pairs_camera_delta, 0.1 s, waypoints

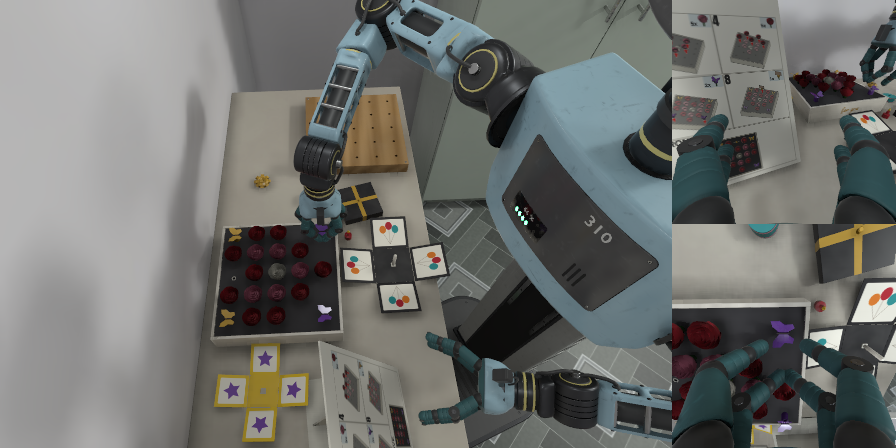R -31 14 902, 1 59 81, 100 -4 2, 31, tips 18 -23 131, 19 24 131, -19 6 130, -19 -4 130. L 166 269 723, -94 -2 33, 20 -83 52, 112, tips 19 66 131, 19 -66 131, -19 -66 131, -19 66 131. Base. Camera 1642, -1 -53 -85

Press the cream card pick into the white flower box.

R: position x=+0 y=-1 z=-2 rotation rx=+0.2 ry=+0.0 rz=-0.7 grip=-1 thumb thumb_x=+0 thumb_y=+0 thumb_z=+0 index index_x=+0 index_y=+0 index_z=+0 middle middle_x=+0 middle_y=-25 middle_z=-15 ring ring_x=+0 ring_y=+24 ring_z=-15 | L: position x=+0 y=+0 z=+0 rotation rx=+0.5 ry=+0.2 rz=-0.2 thumb thumb_x=+0 thumb_y=+0 thumb_z=+0 index index_x=+0 index_y=+0 index_z=+0 middle middle_x=+0 middle_y=+0 middle_z=+0 | base forward=+1 left=+0 turn_left=+0.0
